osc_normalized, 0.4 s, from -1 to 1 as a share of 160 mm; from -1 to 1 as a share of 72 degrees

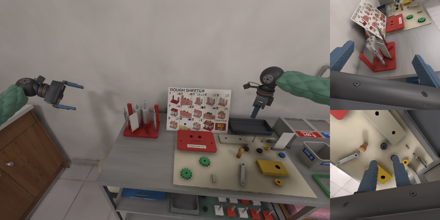R 631 -596 1115, 0 1 -100, 67 -74 0, 28. L 847 296 1198, -11 -94 -31, -79 28 -55, 110. Base. Camera 149 -19 1569, 79 -16 -59, -20 -98 0

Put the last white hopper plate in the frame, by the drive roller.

[-0.261, -0.673, -0.089, 0.000, -0.001, 0.223, 0.49, 0.000, 0.000, 0.000, 0.000, 0.000, 0.000, -1.00, 0.000, 0.000, 0.000]
